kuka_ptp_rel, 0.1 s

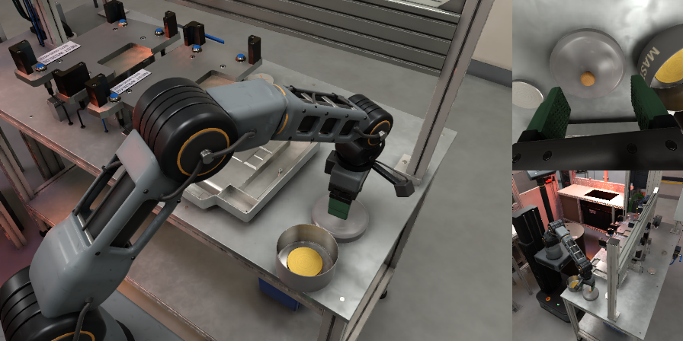R joints 22 40 79 0 62 -118, 558 -198 94, -2 0 -100, -99 -11 2, 72. Torso joints 455. Camera 0 -375 750, 57 40 -72, 57 -82 0

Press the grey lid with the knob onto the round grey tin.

PTP_REL {A1 -0.05, A2 0.55, A3 -0.90, A4 0.01, A5 0.35, A6 0.04}
